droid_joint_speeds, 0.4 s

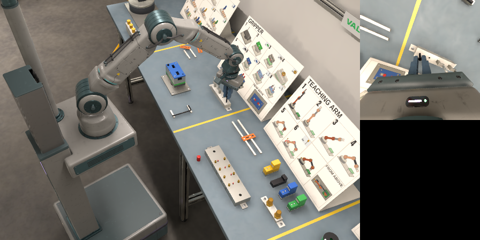R joints 20 42 3 87 -2 51 -34, 614 -177 67, 1 1 -100, -30 95 1, 9. Torso joints 526. Base. Camera -222 -993 1160, 39 55 -74, 82 -58 0

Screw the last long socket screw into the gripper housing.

[0.00, -0.05, 0.00, -0.01, 0.00, 0.06, 0.00, 1.00, 0.000, 0.000, 0.000, 0.000]
